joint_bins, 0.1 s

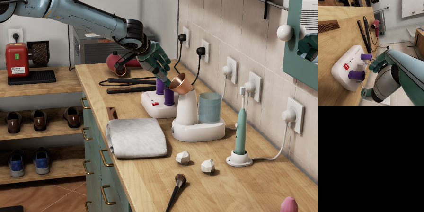R joints 72 9 7 98 56 29 -127, 549 -669 985, 0 -66 -75, 100 0 0, 62, tips 18 16 148, 25 96 149, 5 96 149, -15 96 145, -33 98 130. Camera -1129 -205 1517, 91 -24 -34, -25 -97 1

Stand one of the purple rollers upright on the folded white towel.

128 128 128 128 128 128 128 139 128 128 128 128 128 128 128 128 128 128 128 128 128 128 128
